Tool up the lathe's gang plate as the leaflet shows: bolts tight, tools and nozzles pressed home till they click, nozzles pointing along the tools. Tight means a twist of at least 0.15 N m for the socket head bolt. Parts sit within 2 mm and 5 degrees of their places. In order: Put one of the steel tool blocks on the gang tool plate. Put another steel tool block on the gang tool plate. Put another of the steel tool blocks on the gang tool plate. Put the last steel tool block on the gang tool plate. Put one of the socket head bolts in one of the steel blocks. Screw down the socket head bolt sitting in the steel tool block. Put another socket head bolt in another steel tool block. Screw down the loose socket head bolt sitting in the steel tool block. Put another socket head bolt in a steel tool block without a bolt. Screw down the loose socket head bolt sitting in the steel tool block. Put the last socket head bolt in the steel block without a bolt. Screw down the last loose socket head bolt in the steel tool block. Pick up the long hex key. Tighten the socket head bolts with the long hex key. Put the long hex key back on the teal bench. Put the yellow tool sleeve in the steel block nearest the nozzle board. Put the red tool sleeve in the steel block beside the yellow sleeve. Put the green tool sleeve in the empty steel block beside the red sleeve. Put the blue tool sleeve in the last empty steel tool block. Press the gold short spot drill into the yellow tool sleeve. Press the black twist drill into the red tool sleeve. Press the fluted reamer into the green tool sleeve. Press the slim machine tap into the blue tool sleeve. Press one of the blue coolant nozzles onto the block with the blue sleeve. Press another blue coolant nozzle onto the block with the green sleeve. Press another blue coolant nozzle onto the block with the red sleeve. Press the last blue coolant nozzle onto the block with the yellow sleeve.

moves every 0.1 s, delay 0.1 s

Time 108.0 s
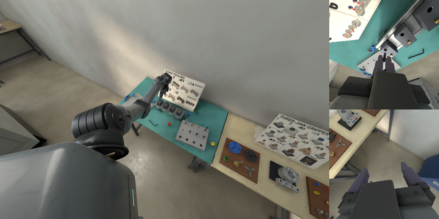C556 R609676182562579504520489403094e492653149 L489697420476597500499499400012e464632340 E576556

hold
hold
L498504497
L498504496
L498504496
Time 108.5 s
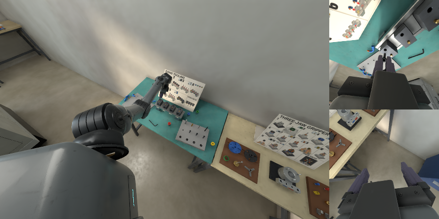C556 R609676182562579504520489403094e492653149 L489697420476597500499500400012e464633340 E576556

L497504496
L496504497
L497505498
L499504499
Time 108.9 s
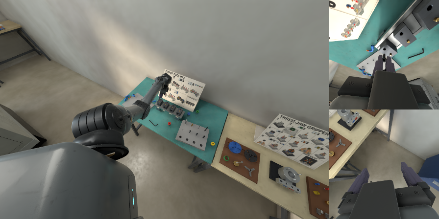C556 R609676182562579504520489403094e492653149 L488697419476597500499500400012e464633339 E576556

L500504499
hold
L499504499
L499504499
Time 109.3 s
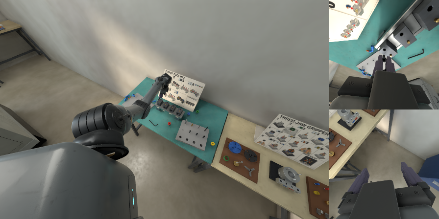C556 R609676182562579504520489403094e492653149 L489698419476597500499499400012e464633339 E576556

L500503499
L501502500
L500502500
L500502500
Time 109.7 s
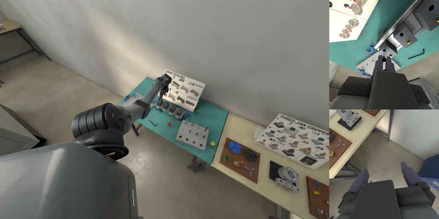C556 R609676182562579504520489403094e492653149 L489699419475597500499499400012e464633339 E576556

L500503499
L500504499500500501500
L500504499
L500503500
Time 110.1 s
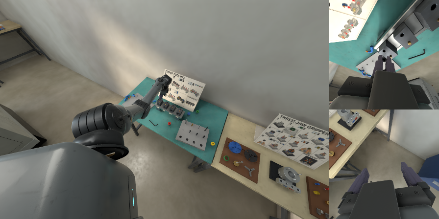C556 R609676182562579504520489403094e492653149 L488700419474597500499499400012e464633339 E576556

L500503501
L500503500
L501502500
L501503500
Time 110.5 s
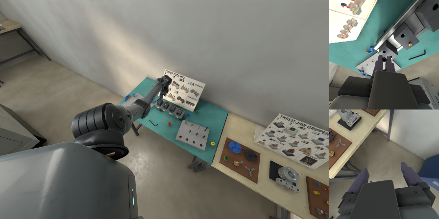C556 R609676182562579504520489403094e492653149 L488701419474597500499499400012e464632340 E576556

L500503500500500500500
L500503500
L500503500
L500503500500500501500
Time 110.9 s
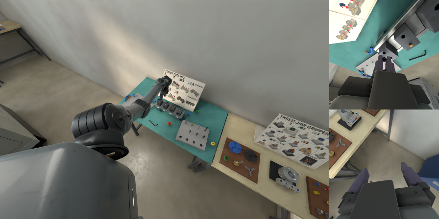C556 R609676182562579504520489403094e492653149 L488703419474597500499499400012e464632340 E576556

hold
L500502499
L500502499
L500503499
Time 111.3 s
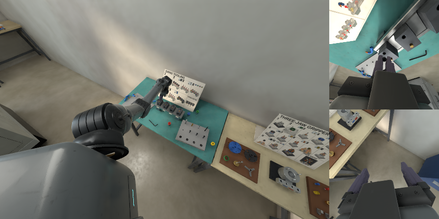C556 R609676182562579504520489403094e492653149 L488703419473596500499500400012e464632341 E576556

hold
L501502500
L501502500500501500500
L500502500
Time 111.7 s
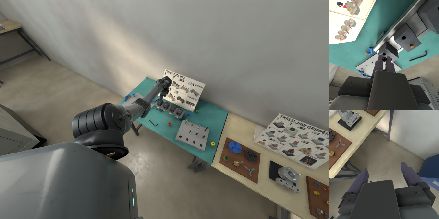C556 R609676182562579504520489403094e492653149 L488704419473596500499499400012e464632341 E576556

L500502500500500500500
L500503500
L500502500500500501500
L500502499
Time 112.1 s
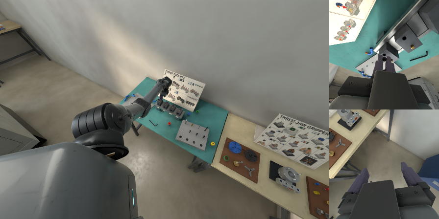C556 R609676182562579504520489403094e492653149 L488705420472596500498500400012e465631341 E576556

L500502499
L500503499
hold
L500502500
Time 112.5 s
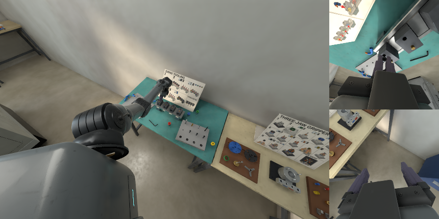C556 R609676182562579504520489403094e492653149 L488706419472596500498500400012e465631341 E576556

L500502500501500500500
L500502500
L500503500500500500500
hold
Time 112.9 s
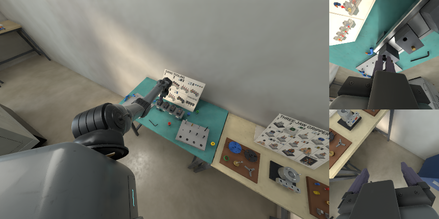C556 R609676182562579504520489403094e492653149 L488706419471596501498501400012e464631341 E576556

L500502500
L500502499500500500500
L500502499
L500503499500500501500
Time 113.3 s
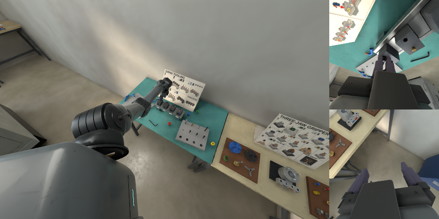C556 R609676182562579504520489403094e492653149 L488707420471596501498500400012e465631341 E576556

hold
L499502500
L499502500
L500502500
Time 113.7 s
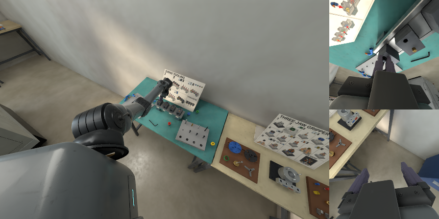C556 R609676182562579504520489403094e492653149 L488708419470595501498500400012e465631342 E576556

L500503500
hold
L500504499
hold
L499503499500500501500
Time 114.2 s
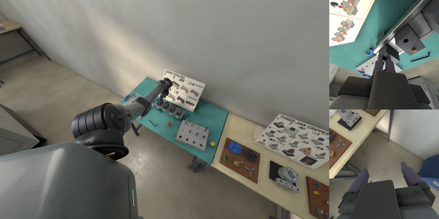C556 R609676182562579504520489403094e492653149 L488708420470595501498500400012e465630342 E576556

hold
L499503498499500500500
L500500499500500500500
hold
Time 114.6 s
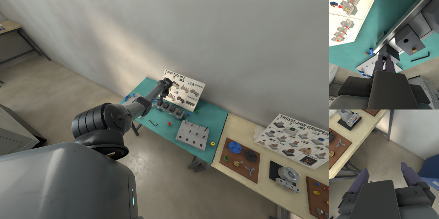C556 R609676182562579504520489403094e492653149 L488708419470595500498500400012e466630342 E576556

hold
hold
hold
hold
L501502500499500496500
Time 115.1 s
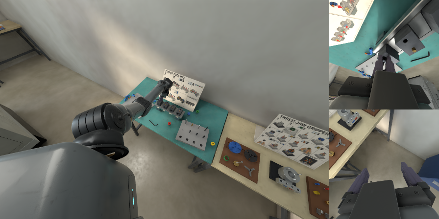C556 R609676182562579504520489403094e492653149 L488708419469595501498500400012e466630342 E576556

L501503500499500493500
hold
hold
hold
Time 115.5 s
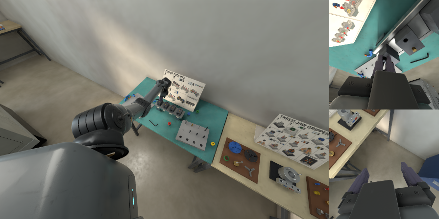C556 R609676182562579504520489403094e492653149 L488708420475597500498499400012e465631341 E576556

L501502499494522499500
L501502499489544499500
L501502498487550500500
L501503498487550500500
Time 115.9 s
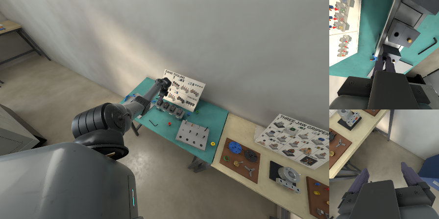C556 R609676182562579504520489403094e492653149 L488708420476597500457490410012e464629343 E576556

L500503498487550500500
L500503496487551500500
L500503495487550500500
L499503496486550500500e504487509
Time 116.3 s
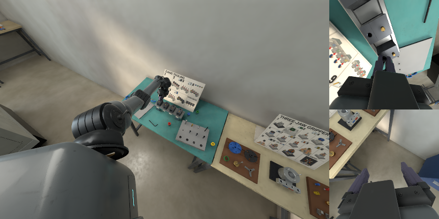C556 R609676182562579504520489403094e492653148 L489708420476597501408477469012e464623349 E576556

L499503497487550500500
L499503498488550500500
L499503498487551500500
L500503497487547501514
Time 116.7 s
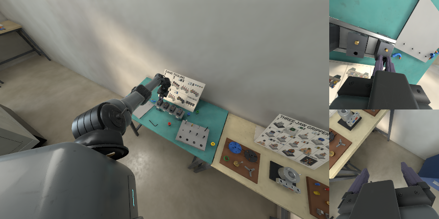C556 R609676182562579504520489403094e492653148 L489708420476597501414479547012e466617353 E576556

L500503496492529501506
hold
hold
hold
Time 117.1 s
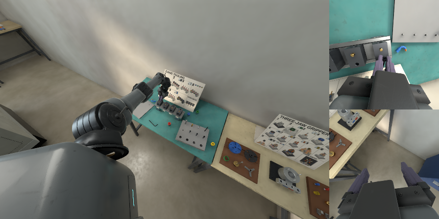C556 R609676182562579504520489403094e492653148 L489707420476597500436484575013e468614355 E576556

L500504495499500500500
L500504496500499500500
L500504496501492500500
L500504496503483500500
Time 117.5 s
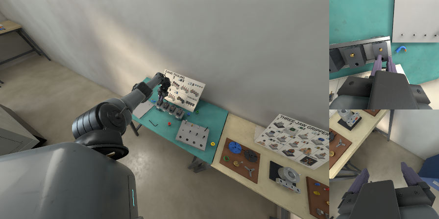C556 R609676182562579504520489403094e492653148 L488707420476597500435484574017e468614355 E576556

L501504497507469500500e496510495
L501504498511456501500
L500504499513450501500
L499504500513448501500
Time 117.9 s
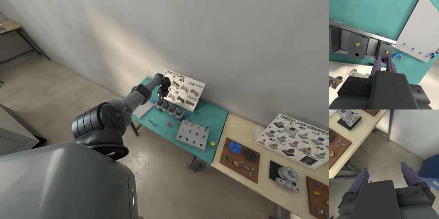C556 R609676182562579504520489403094e492653149 L489707419476597499407478530018e466616353 E576556

L498503501513448501500
L497504500513449501500e495518487
L497504501514449501500
L497504501514448501500
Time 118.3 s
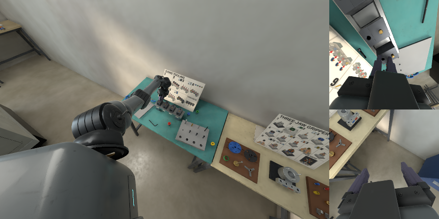C556 R609676182562579504520489403094e492653149 L489707419477597499413479455017e464622349 E576556

L496504501513448502500
L495503501513448502500
L495503501513449501500
L497503500513449501500
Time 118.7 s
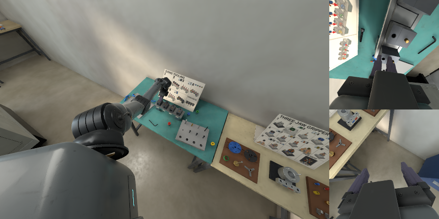C556 R609676182562579504520489403094e492653149 L489708419477597499471492405018e464628344 E576556

L498502500513450502500
L499502500513450501500
L500502500513450500500
L502503500513450501500
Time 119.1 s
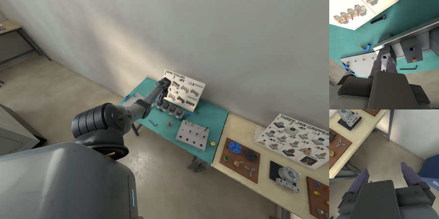C556 R608676182562579504520489403094e492653149 L488708419476597499545510411018e465632340 E576556

L502504501513451501500
L502504502514450500500
L501504502514450500500
L499504500513450501500
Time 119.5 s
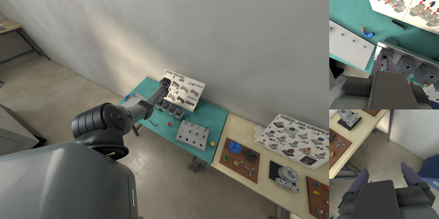C556 R609676182562579504520489403094e492653149 L489707419477597499593522469018e469633338 E576556

L499504500513450501500
L500504501513450501500
L499504501513450501500
L498504500513450501500
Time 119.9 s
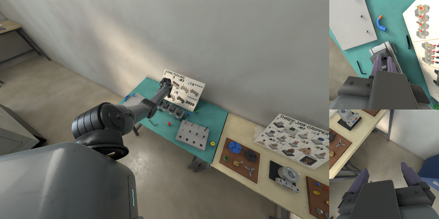C556 R609676182562579504520489403094e492653149 L489707419477597499586521546017e474631339 E576556

L497504500513451501500
L496504500513450501500
L497503500512450501500
L498503500512451501500
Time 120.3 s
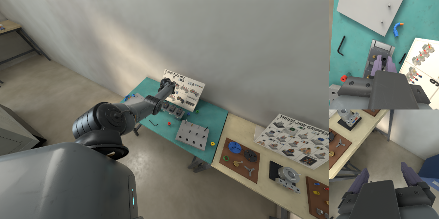C556 R609676182562579504520489403094e492653148 L489708419477597500530507595017e481626342 E576556

L499502500512451501500
L500502499511454501500
L501502499507472501500
L502503500503491500500
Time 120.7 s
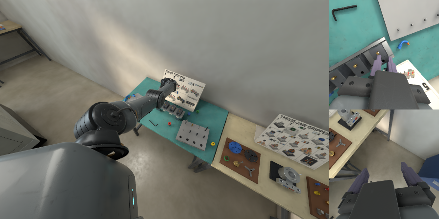C556 R608676182562579504520489403094e492653149 L488708419476597499462492592018e485618346 E576556

hold
hold
L504503501502501500482
hold
L504503501501501499500
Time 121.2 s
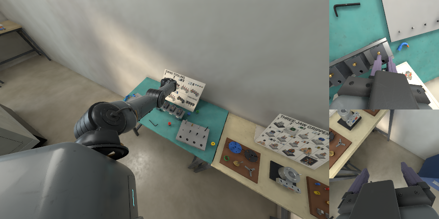C556 R608676182561579504520489403094e492653149 L488707419475597499459490591018e486617347 E576556

hold
hold
hold
L500502506502503500500
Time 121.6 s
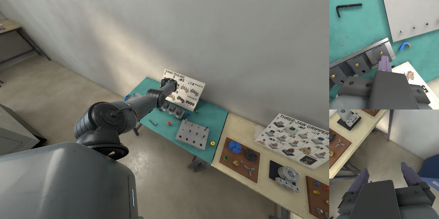C556 R609676182562579504520489403094e492653149 L488708418476597498459492591000e486617347 E576556

L500502504497521499500
L500502503492541499500
L500502501489550500500
L500502499488551500500
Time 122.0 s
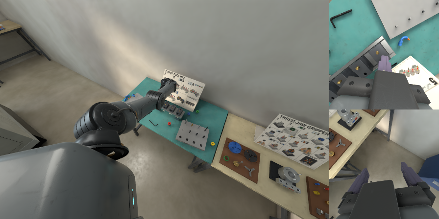C556 R609676182562579504520489403094e492653149 L488708419476597500490498599000e485620345 E576556

L500502498487551500500e487518490
L500502498487551500500
L500502498487550500500
L499502498487550500500
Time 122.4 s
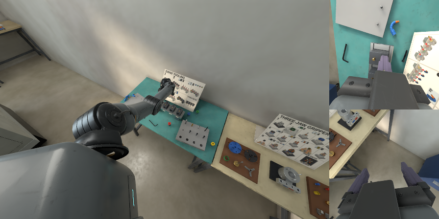C556 R609676182562579504520489403094e492653149 L489708420476597500563516576000e480627341 E576556

L499502499488550500500
L499502499488550500500
L499502499487550500500
L499501500487550500500
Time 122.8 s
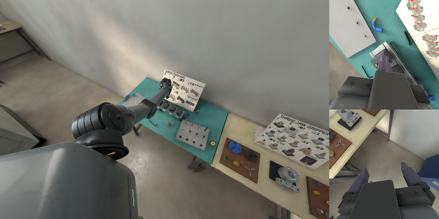C556 R609676182562579504520489403094e492653149 L489708419476597500597524507000e473632339 E576556

L500501499488550500500
L500502499488550500500
L500502498487550500500
L501502497487550500500
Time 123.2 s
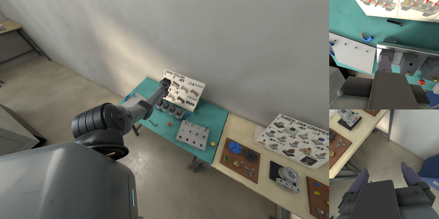C556 R609676182562579504520489403094e492653149 L488708420475597500572519434000e468633338 E576556

L500502498487550500500
L500502498487550500500
L500502498487550500500
L500502499487550500500
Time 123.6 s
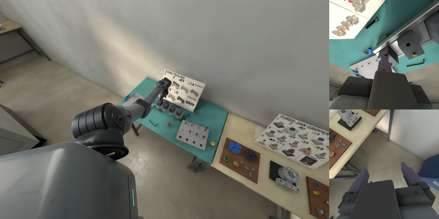C556 R609676182562579504520489403094e492653149 L489708420475597500504501400000e465632340 E576556

L500502499487550500500
L500502498487550500500
L500502498487550500500
L500502498487550500500
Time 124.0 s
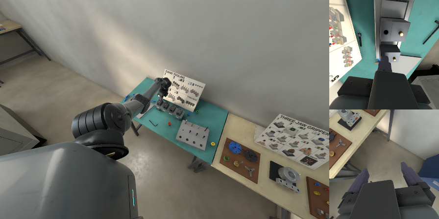C556 R609676182562579504520489403094e492653149 L488708420475597501433484428000e464627346 E576556

L500502498487550500500
L499502498487550500500
L499502499487550500500
L499501499487550500500e505489507
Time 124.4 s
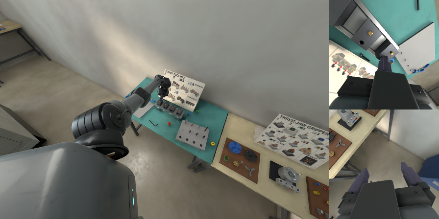C556 R609676182562579504520489403094e492653149 L489708419476597500403476499000e465619351 E576556

L500501498487550500500
L501502498488546500518
L501502498493529500500
hold
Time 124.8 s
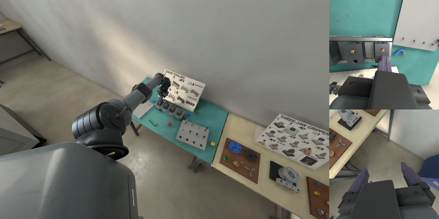C556 R608676182562579504520489403094e492653148 L488708420476597500430482569000e468614354 E576556

L500502497499501500500
hold
L502504496
L501504496500498500500
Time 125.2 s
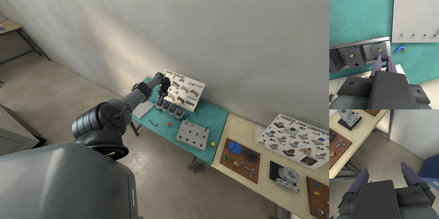C556 R609676182562579504520489403094e492653148 L488707420476597500436484575017e468614355 E576556

L501504496501492500500
L502504496503483500500
L502504497508469499500
L502504498512456499500e494513493
